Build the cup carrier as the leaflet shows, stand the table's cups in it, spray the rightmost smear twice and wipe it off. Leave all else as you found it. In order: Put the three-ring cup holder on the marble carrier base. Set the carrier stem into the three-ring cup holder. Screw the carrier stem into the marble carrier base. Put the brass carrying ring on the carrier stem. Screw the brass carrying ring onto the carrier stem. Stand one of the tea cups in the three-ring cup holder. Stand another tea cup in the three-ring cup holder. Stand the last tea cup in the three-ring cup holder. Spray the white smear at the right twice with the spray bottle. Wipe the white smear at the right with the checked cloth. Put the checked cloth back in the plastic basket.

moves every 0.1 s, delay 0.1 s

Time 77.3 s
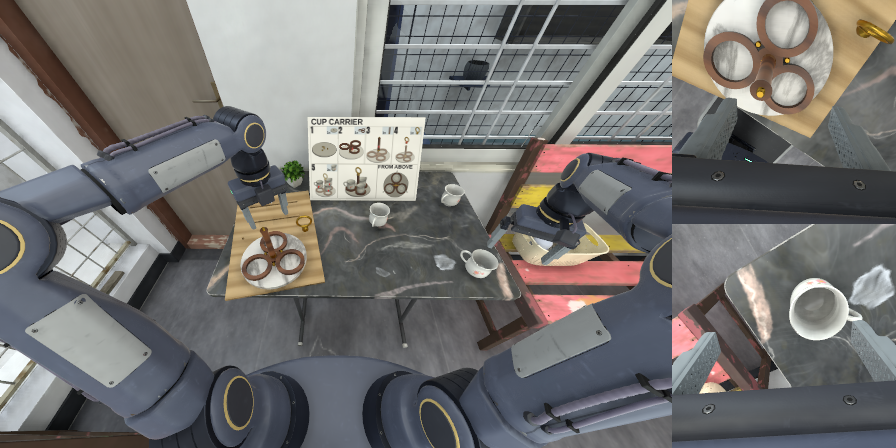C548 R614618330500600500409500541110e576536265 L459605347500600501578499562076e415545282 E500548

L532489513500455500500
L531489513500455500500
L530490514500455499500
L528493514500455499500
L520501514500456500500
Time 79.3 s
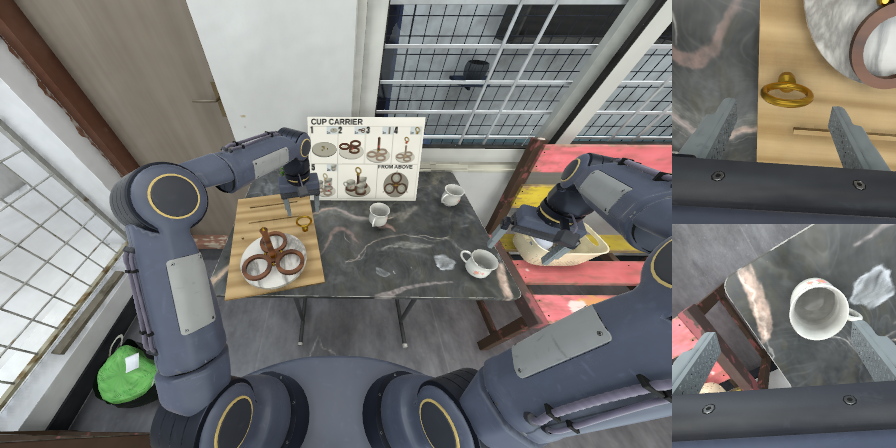C548 R613618329500600500409500541110e576536265 L474628376500600500402500481076e438554307 E500548

L499504499
L498510499
L497517499
L496523498500499500500
L497525499
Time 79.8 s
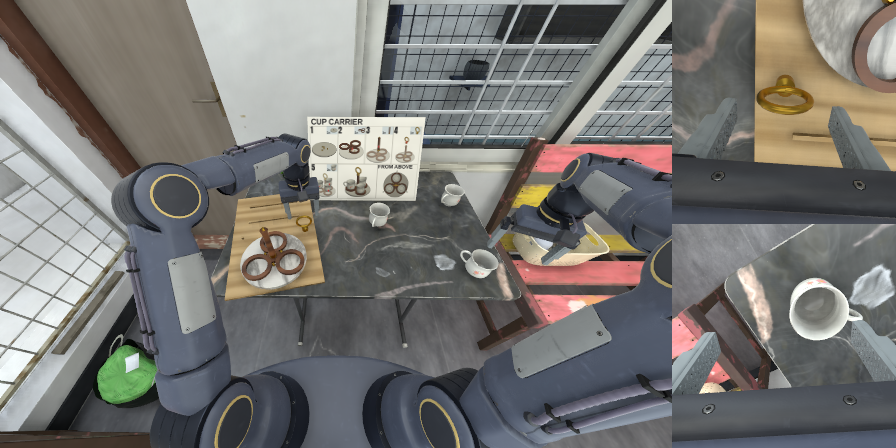C548 R613618329500600500409500541110e576536265 L473634376500600500402500481076e438555308 E500548

L498523499
L500517499
L500511499
L500505499
hold
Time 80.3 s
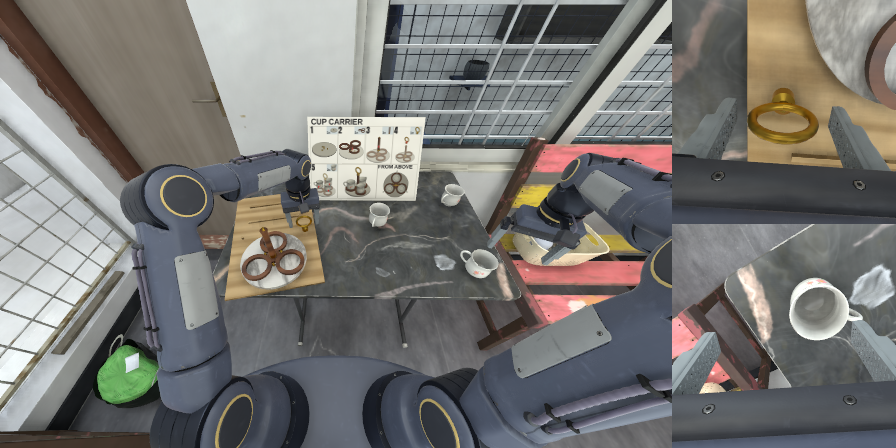C548 R613618329500600500409500541110e576536265 L473643376500600500402500480076e438557310 E500548

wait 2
L500499500500500500460
L500499500500500500460
L500500499500500500460
L499500499500500500460
L499499499500500500460
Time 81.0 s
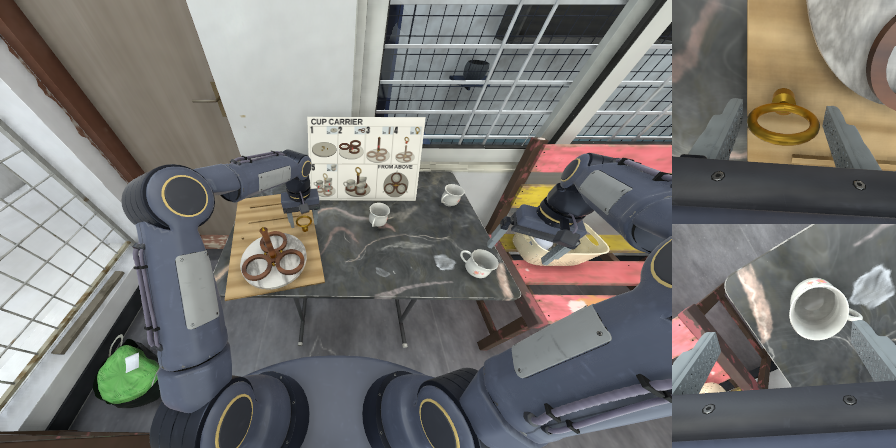C548 R613618329500600500409500541110e576536265 L473643376500600500402500480059e438557311 E500548

L499499499500500500490
L500496499500500500490
L500490499500500500490
L499481499500499500500
L498471498500495500500
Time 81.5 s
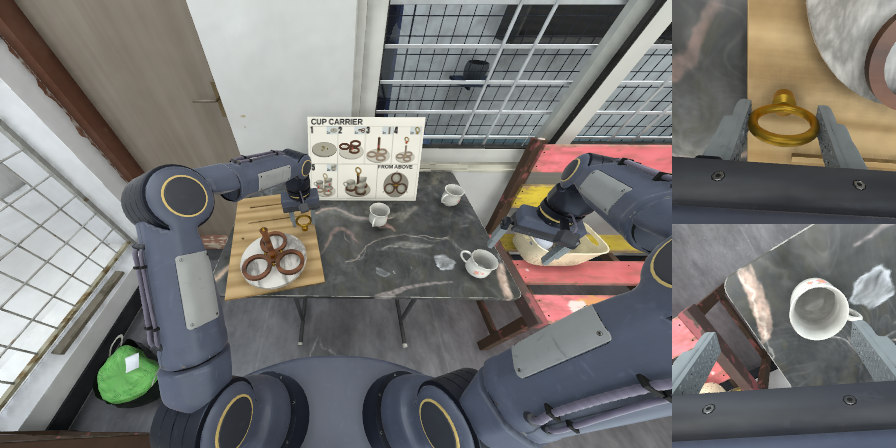C548 R613618329500600500409500541110e576536265 L473642376500600500402500480053e438557310 E500548

L497463497500490500500e497490490
L496458496500484500500e498489488
L495456494500480500500e500488486
L495456492500478500500
L493457490500476500500
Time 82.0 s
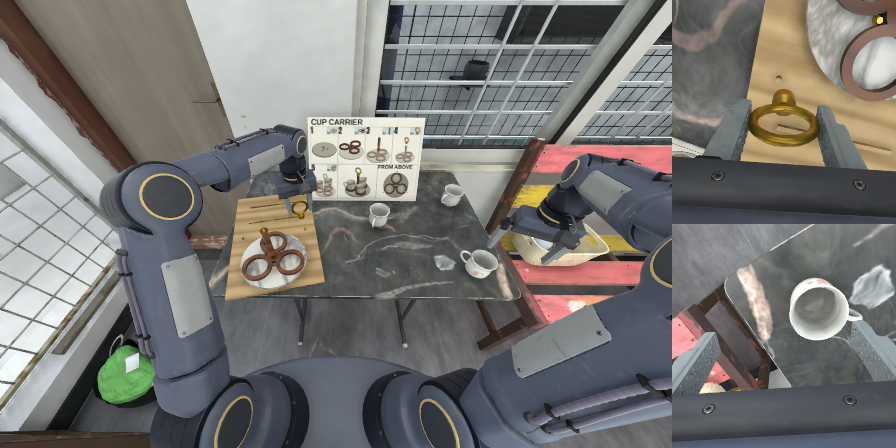C548 R613619329500600500409500541110e576536265 L472624374500600500408500460053e438552305 E500548

L490462486500475500500
L485467479500475500500
L480473472500477500500
L477476469500477500500
L476480469500477500500
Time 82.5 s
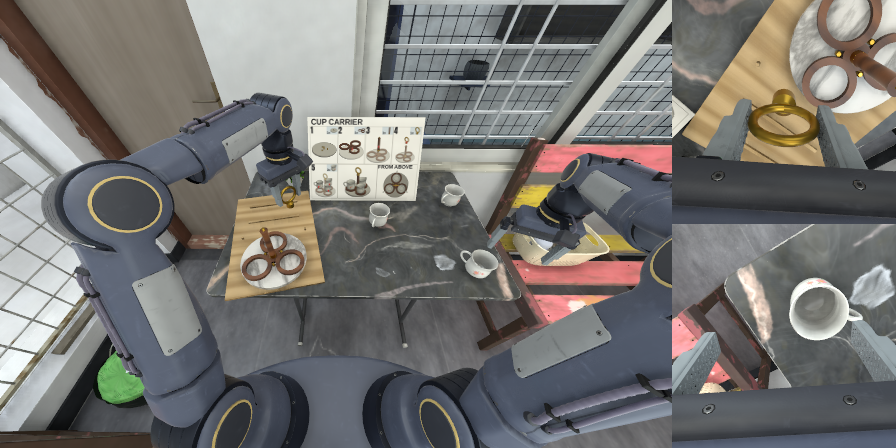C548 R613619329500600500409500541110e576536265 L466606366500600501433500426053e435544293 E500548

L478484470499478500500
L479489472499479500500
L481494475500482500500
L482499478500484500500
L486502482500488500500
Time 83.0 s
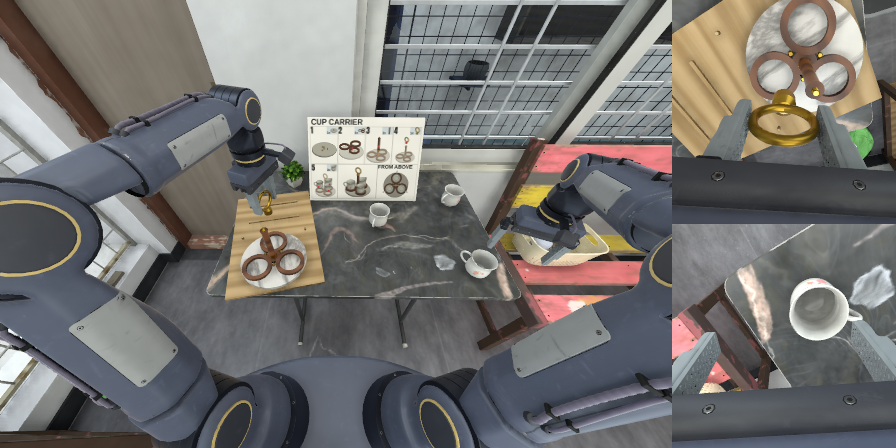C548 R614619329500600500409500541110e576536265 L455599352500600500466500406053e429538277 E500548

L490502487500492500500
L494501492500495500500
L497500496
hold
hold
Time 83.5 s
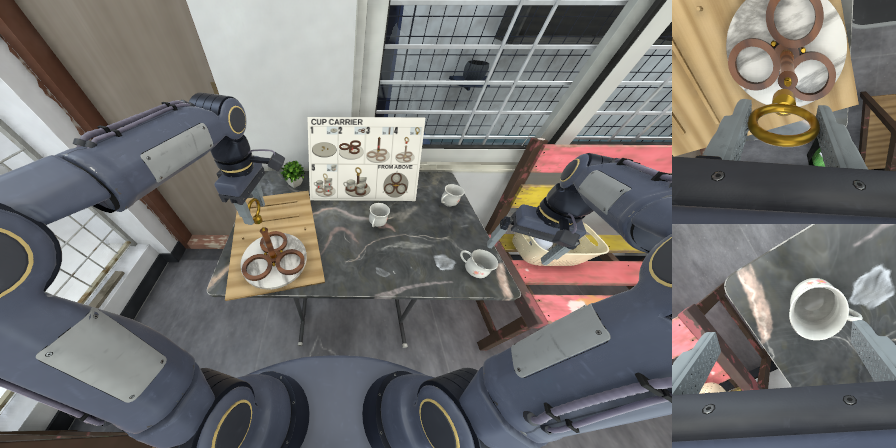C548 R614618330500600500409500541110e576536265 L450600346500600500479500402053e427537271 E500548

L502501498
L503504497
L504506496
L504507496
L503507497
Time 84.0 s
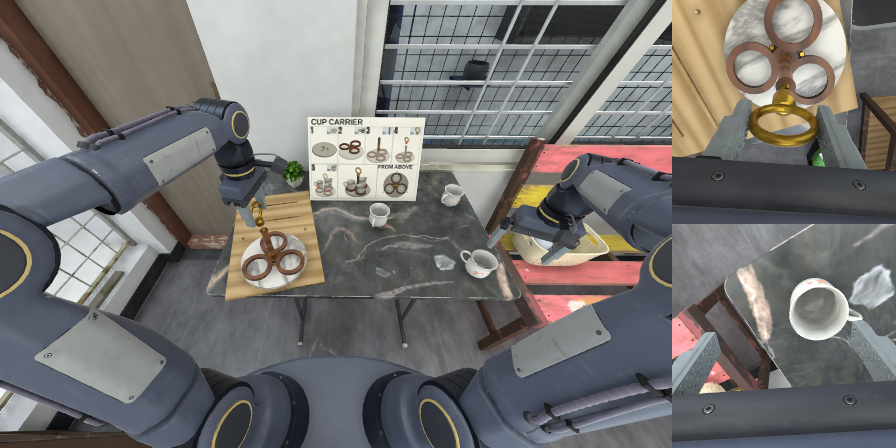C548 R614619330500600500409500541110e576536265 L451602345500600500479500402053e427537271 E500548

L502505498
L500503499
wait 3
L500499499
L501500499
L501502499
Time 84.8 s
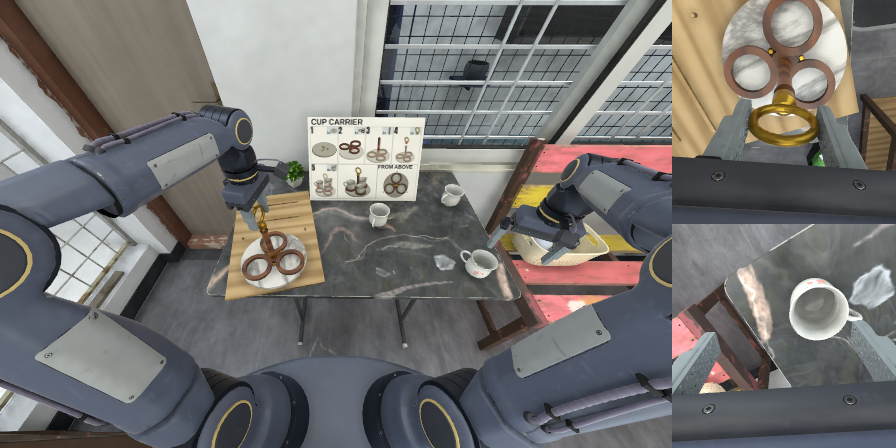C548 R614619330500600500409500541110e576536265 L452604345500600500479500402053e427537271 E500548

L500503499
L499502499
L499502498
L499503498
L500499499
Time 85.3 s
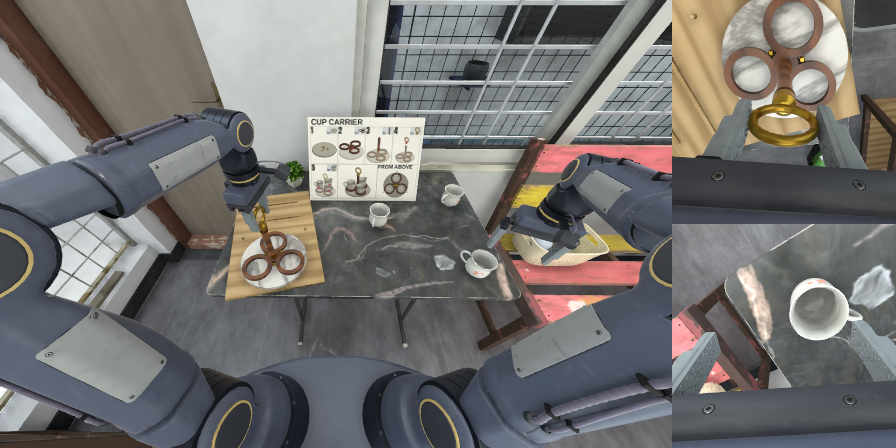C548 R613619330500600500409500541110e576536265 L452605345500600500479500402053e427537271 E500548

hold
hold
hold
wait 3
L499498499
L499496498
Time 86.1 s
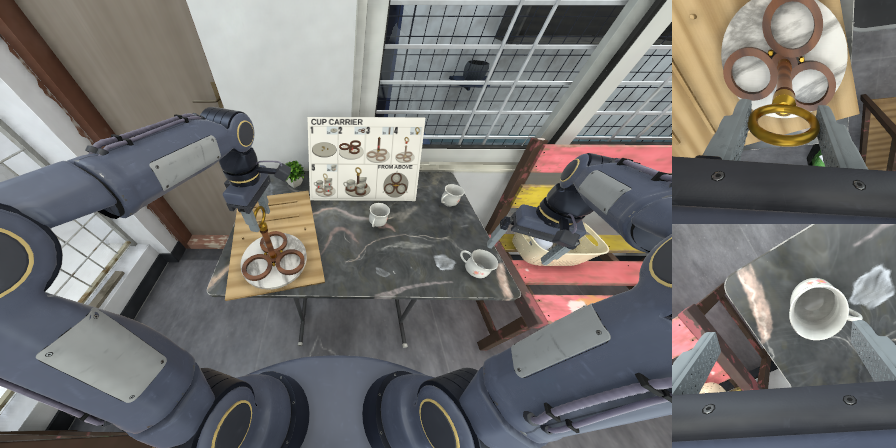C548 R614619330500600500409500541110e576536265 L452605345500600500479500402053e427537271 E500548

L499497498
L500499499
L499502499
L499502499
L499502499
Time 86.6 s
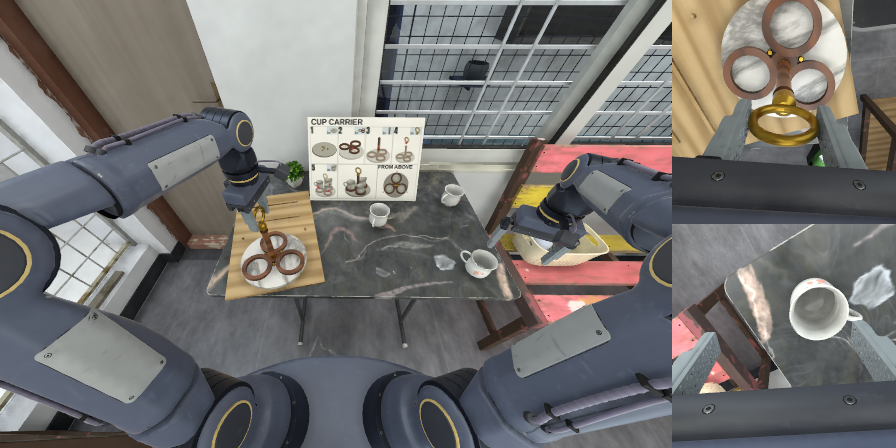C548 R614619330500600500409500541110e576536265 L452605345500600500479500402053e427537271 E500548

L500502499
L500503499
hold
L500501498
L500499499
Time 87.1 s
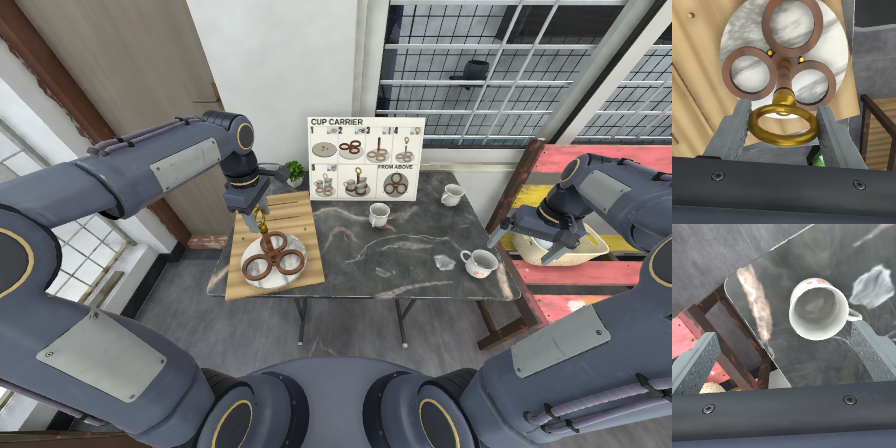C548 R614619329500600500409500541110e576536265 L452606345500600500479500402053e427537271 E500548

hold
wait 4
L500499498500525500500
L500499498500550500500
L500499498500563500500
L500499498500565500500
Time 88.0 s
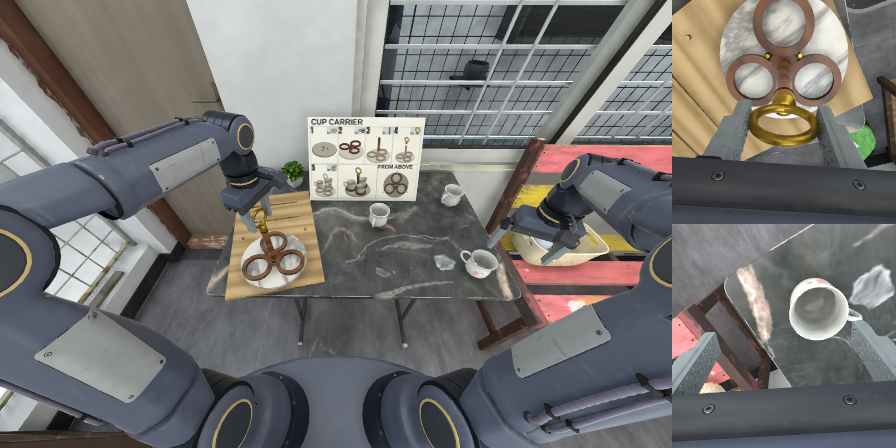C548 R614618329500600500409500541110e576536265 L452606345500600500449500414053e426537271 E500548

L500500498500565500500
L500500498500565500500
L500500498500564500500
L500500498500565500500
L500500498500565500500
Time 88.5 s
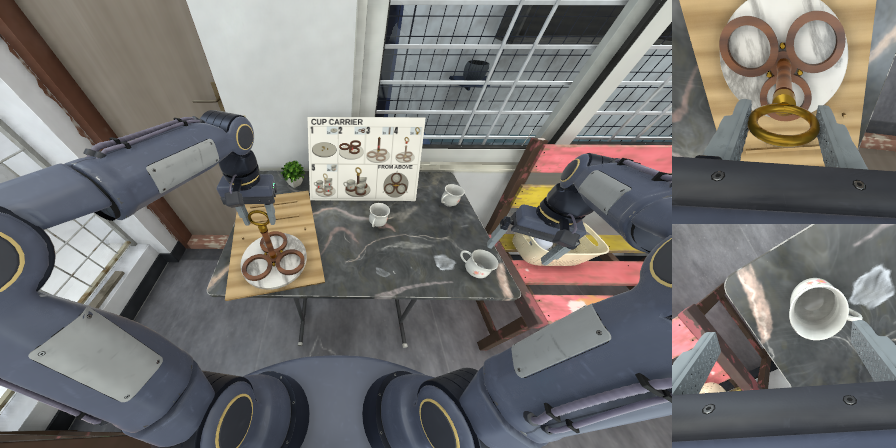C548 R614619329500600500409500541110e576536265 L452606345500600500400500508053e424538272 E500548

L500500498500564500500
L500500498500565500500
L500500498500565500500
L500500498500565500500
L500500498500559500514
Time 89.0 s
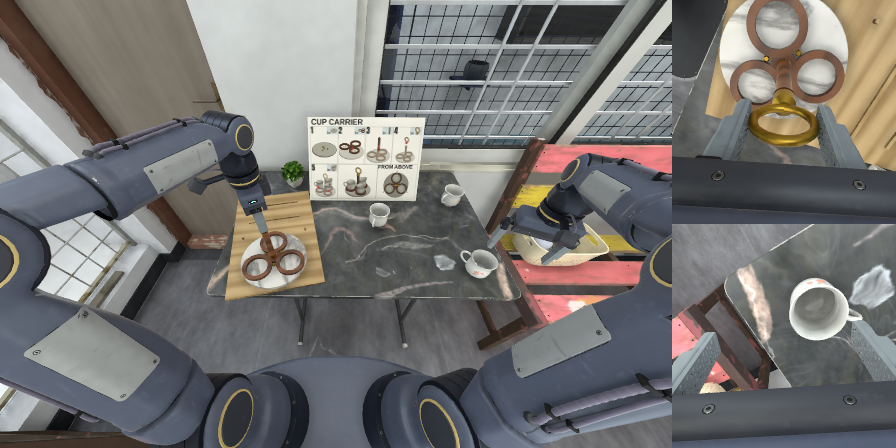C548 R614619329500600500409500541110e576536265 L452606345500600500465500594053e422539272 E500548

L500500498500538500512
L500500498500516500500
hold
hold
hold
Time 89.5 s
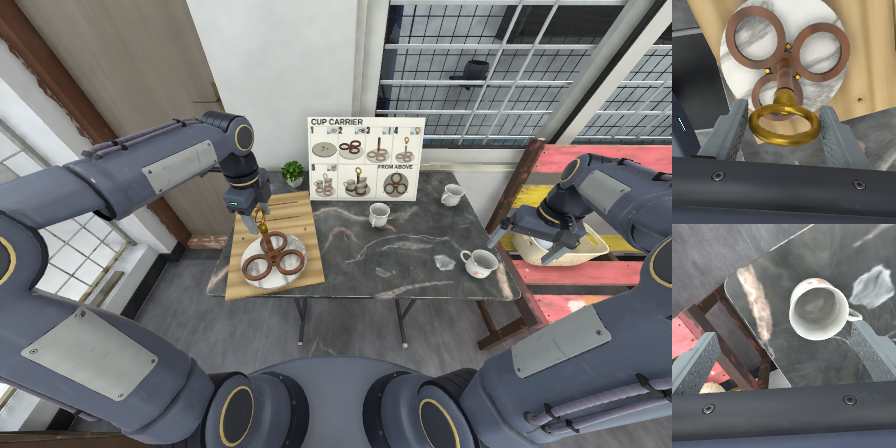C548 R614618329500600500409500541110e576536265 L452607344500600500521500598064e421539273 E500548

L499500500500496500500
L499500499500475500500
L500499499500452500500
L500499499500440500500
L500499499500437500500
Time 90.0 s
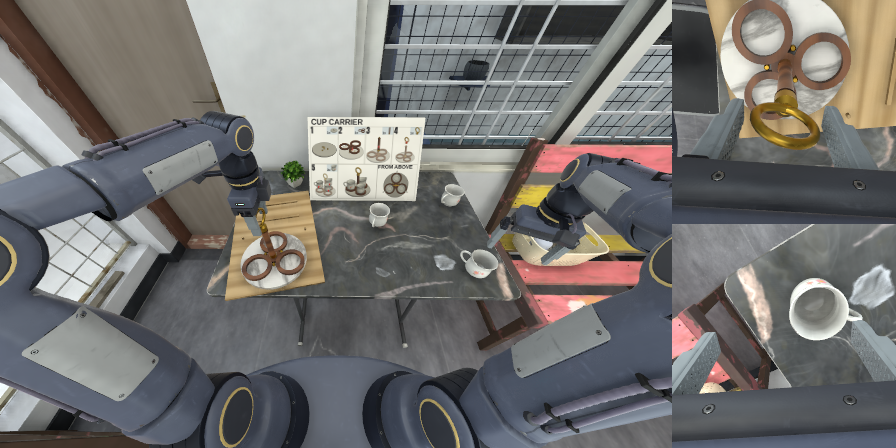C548 R614618330500600500409500541110e576536265 L452607344500600500488500599065e422539272 E500548

L500500499500437500500
L500499499500437500500
L499499499500436500500
L499499499500437500500
L499500499500435500500
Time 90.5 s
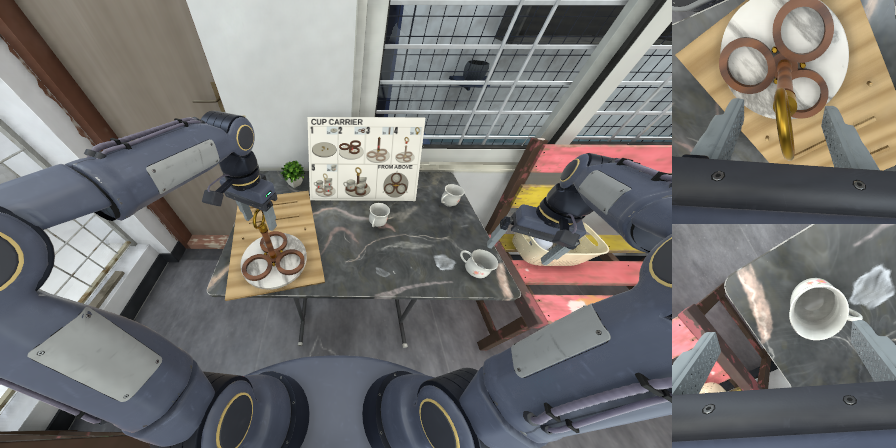C548 R614619330500600500409500541110e576536265 L452607344500600500406500534065e424538272 E500548

L499500499500436500500
L500500499500437500500
L500499499500437500500
L500499499500437500500
L500499499501440500460
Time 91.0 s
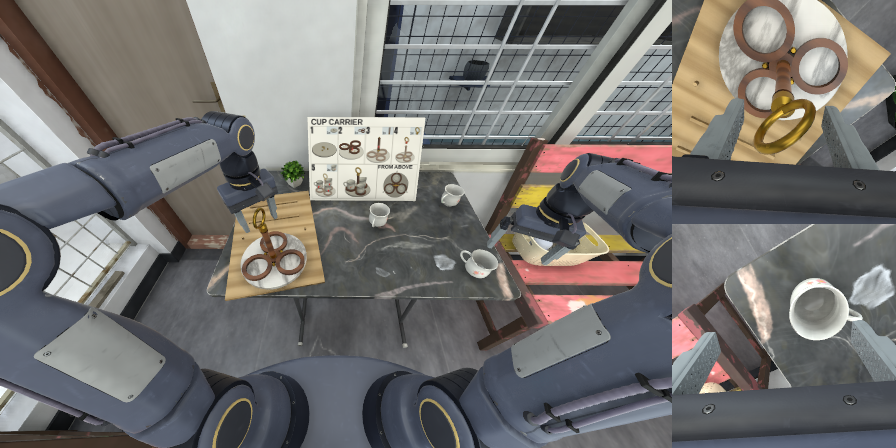C548 R614619330500600500409500541110e576536265 L452607344500600500429500429065e426537271 E500548

L500499500501462500460
L499499499500484500460
L499500499500497500460
L499500498500500500490
L499500499500501500490
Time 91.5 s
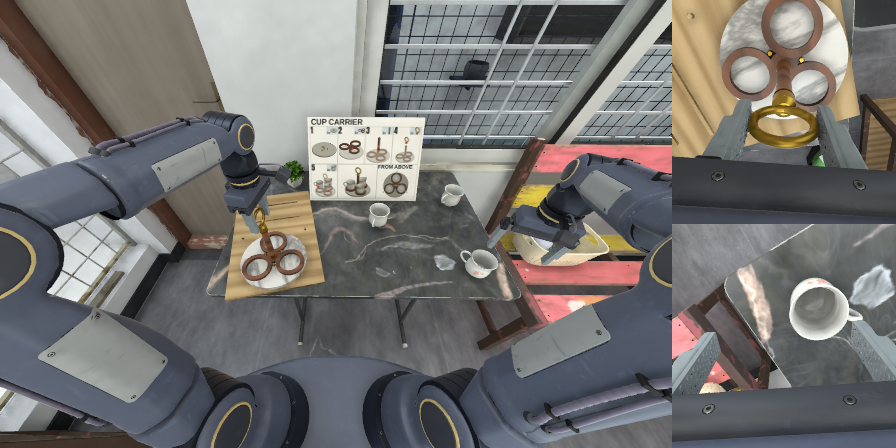C548 R613619329500600500409500541110e575536265 L452606345500600500479500402053e427537271 E500548

L499500499500505500490
L499500498500525500500
L499500498500548500500
L499500498500560500500
L499500499500564500500
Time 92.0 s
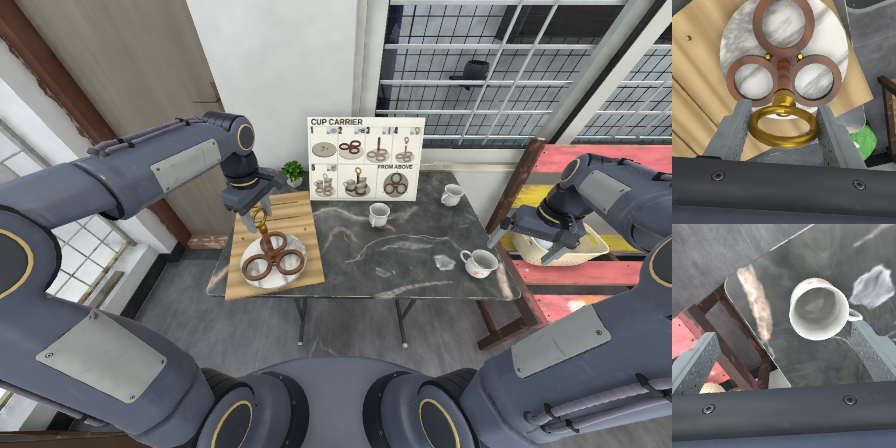C548 R613619329500600500409500541110e576536265 L452606345500600500449500414053e427537271 E500548

L499500499500564500500
L499500499500565500500
L500500499500564500500
L500500499500563500500
L500500499500564500500
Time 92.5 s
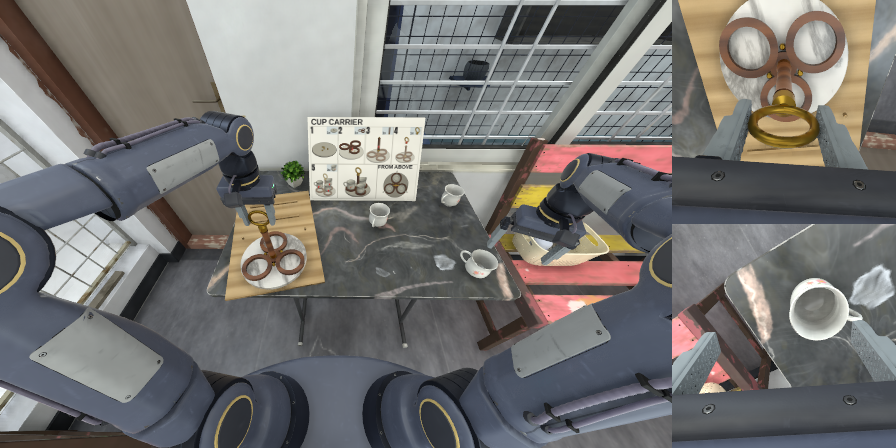C548 R614619330500600500409500541110e576536265 L452607344500600500400500509053e425538271 E500548

L500500499500565500500
L500500499500563500500e493503504
L501500499500563500500
L501500499500564500500
L501500499500561500500
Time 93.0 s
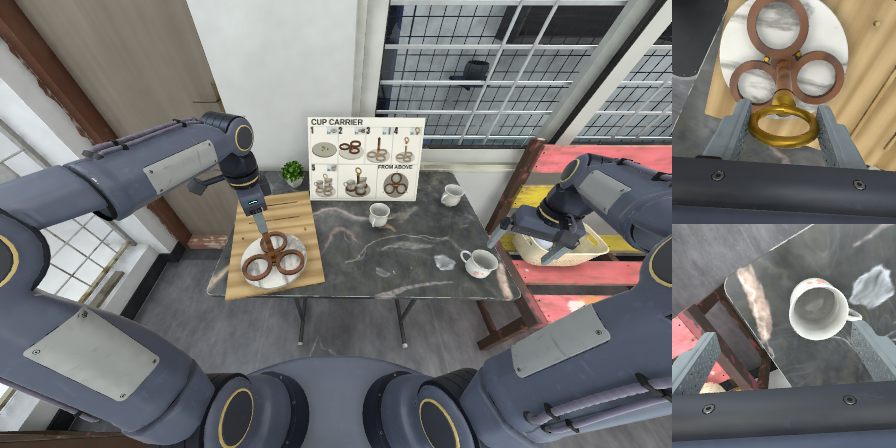C548 R614619330500600500409500541110e576536265 L452607345500600500464500593053e422539272 E500548

L501500498500539500500
hold
hold
L501500498500500500500
L500499499
hold
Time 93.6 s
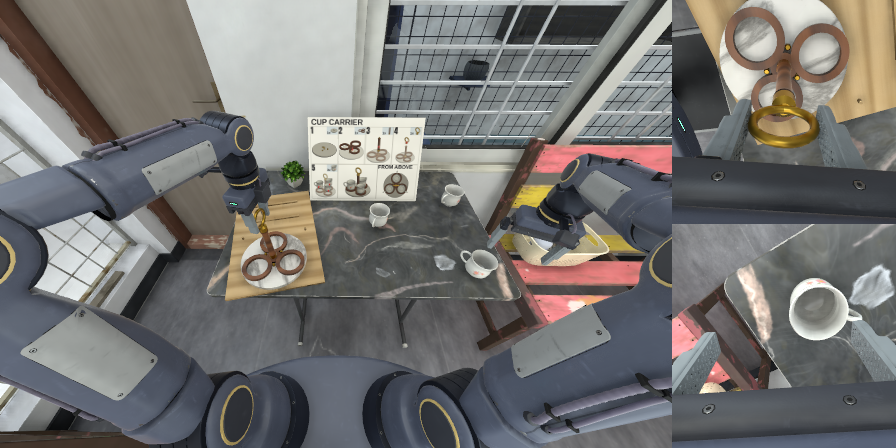C548 R614619329500600500409500541110e576536265 L452607345500600500521500598053e421539273 E500548

hold
hold
L500499499500500500500
hold
hold
hold
L500499499500500500515
L500499499500500500512
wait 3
L499500499500484500500
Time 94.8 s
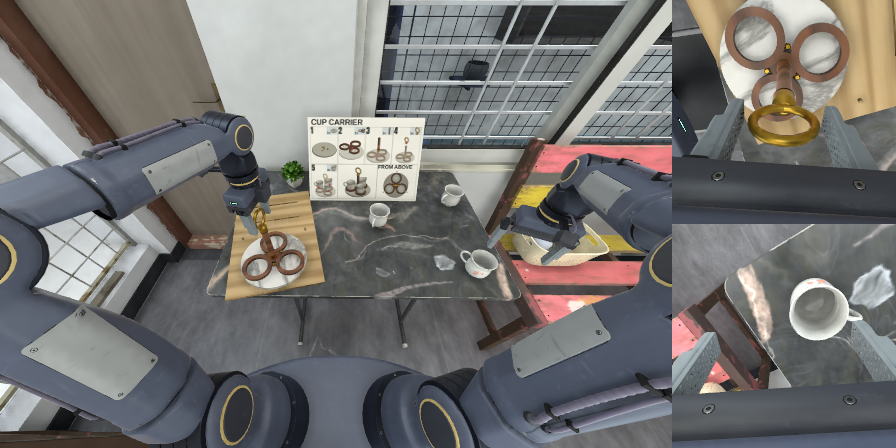C548 R614619330500600500409500541110e576536265 L452607345500600500521500598065e421539273 E500548

L500501498500460500500
L501500498500443500500
L500500499500438500500
L499500499500435500500
L499500499500436500500
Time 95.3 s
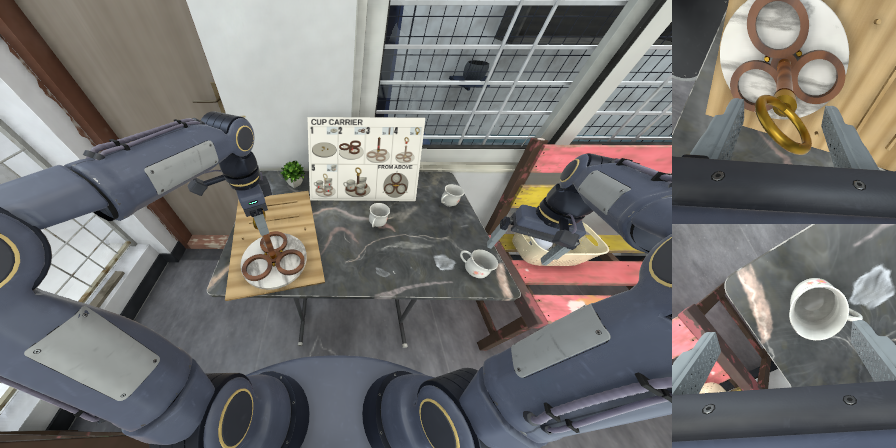C548 R614619330500600500409500541110e576536265 L452607345500600500445500584065e422539273 E500548

L500499499500436500500
L500499499500437500500
L500499499500436500500
L500499499500437500500
L500499499500436500500
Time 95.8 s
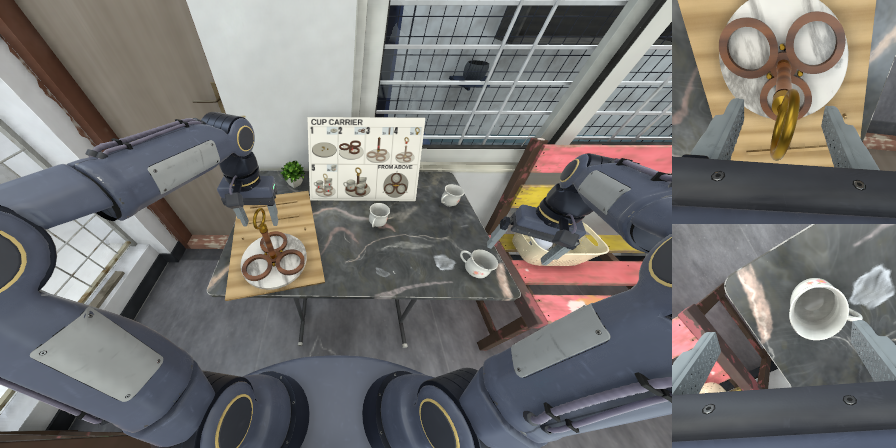C548 R614619330500600500409500541110e576536265 L452607345500600500401500486065e425538272 E500548

L499499499500437500500
L499499499500436500500
L500499499500437500460
L500499499501451500460
L500500499501476500460
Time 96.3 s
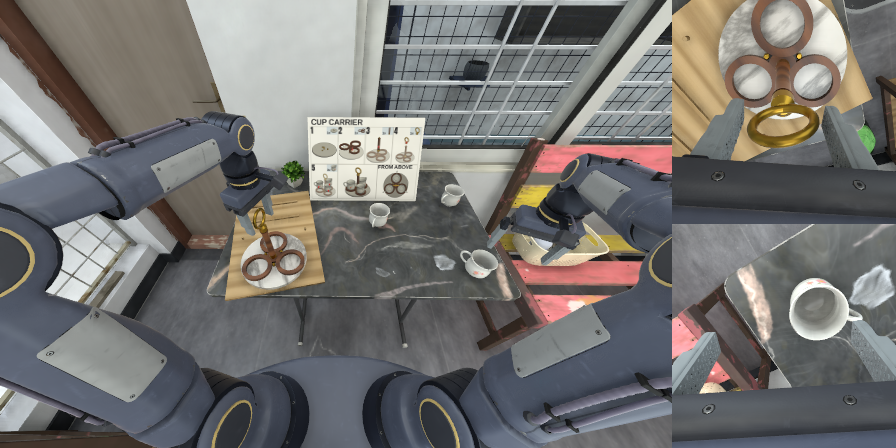C548 R614619330500600500409500541110e576536265 L452607344500600500467500405065e427537271 E500548

hold
hold
L500499499500500500460
L499499498500500500490
L499499498500515500490
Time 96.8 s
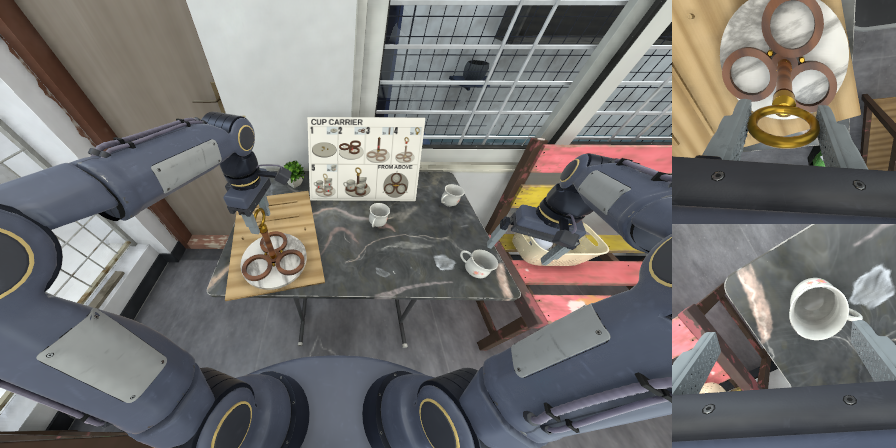C548 R614619329500600500409500541110e576536265 L452607345500600500479500402053e427537271 E500548

L499499499499540500490
L499499499499557500500
L500499499500564500500
L500499499500564500500
L500499499500564500500
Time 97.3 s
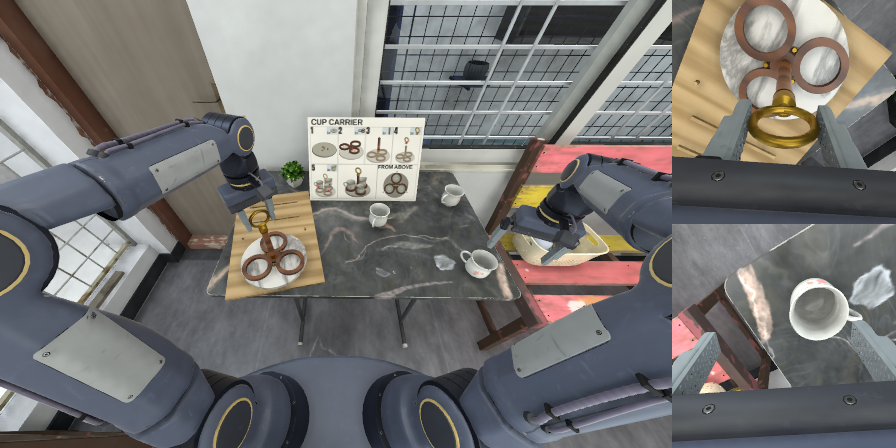C548 R614619329500600500409500541110e576536265 L452607345500600500416500447053e426537271 E500548

L500499499500564500500
L500499499500563500500
L500499499500564500500
L500499499500563500500
L500499499500563500500
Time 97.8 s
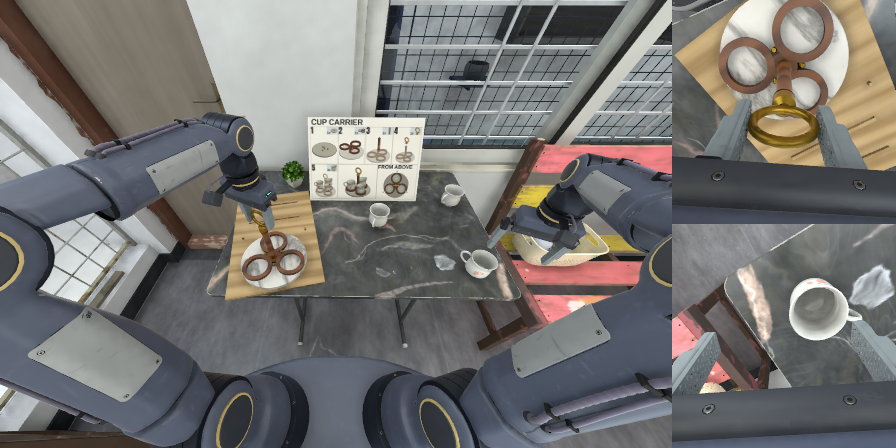C548 R614619330500600500409500541110e576536265 L452607345500600500415500553053e424538272 E500548

L500499499500565500500
L500499499500564500500
L500499499500563500514
L500499498500548500512
L501499498500523500500
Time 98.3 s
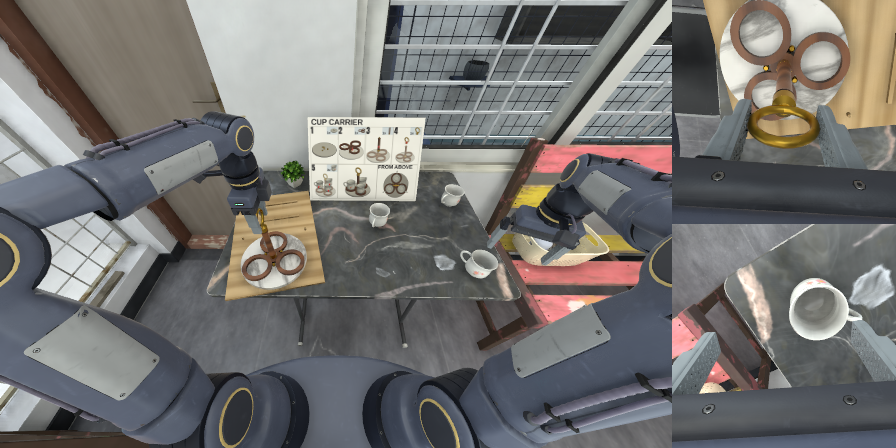C548 R614619329500600500409500541110e576536265 L452607345500600500510500599053e422539273 E500548

L501499498500506500500
hold
L499500500500484500500
L499500500500460500500
L499500499500443500500
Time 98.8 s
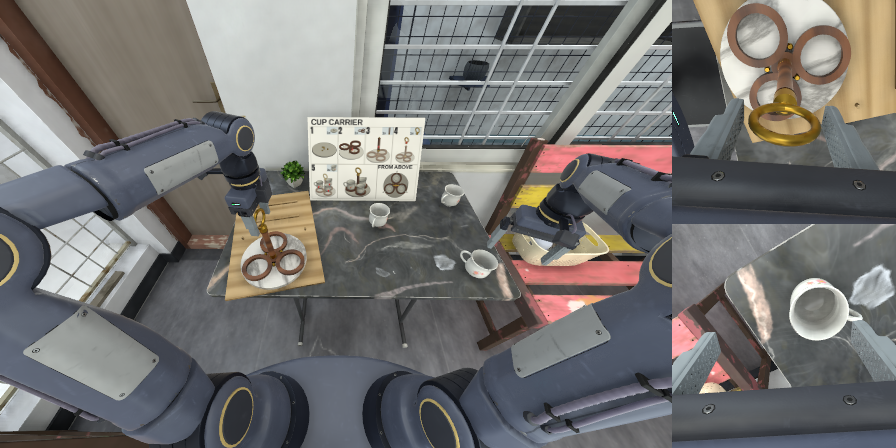C548 R614619329500600500409500541110e576536265 L452607345500600500507500600065e422539273 E500548

L500500499500437500500
L500499499500437500500
L500499499500436500500
L499499499500435500500
L499499499500436500500
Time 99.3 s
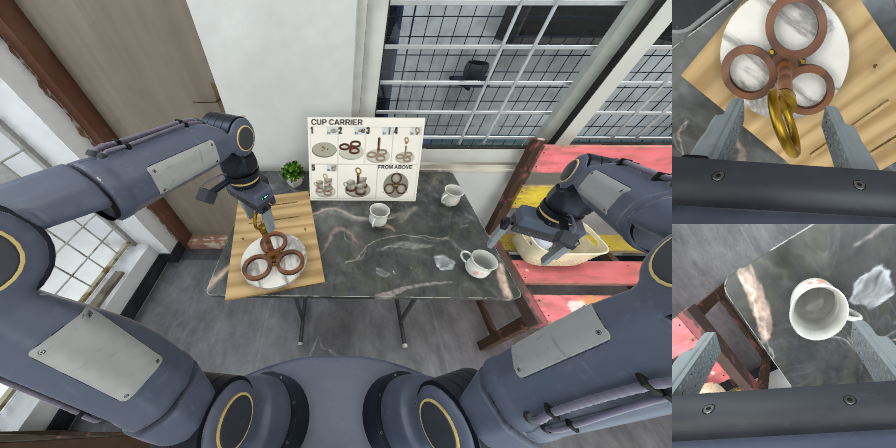C548 R614619330500600500409500541110e576536265 L452607345500600500414500551065e424538272 E500548

L500499499500437500500
L500500499500437500500
L500500499500437500500
L499500499500437500500
L500499499500437500500
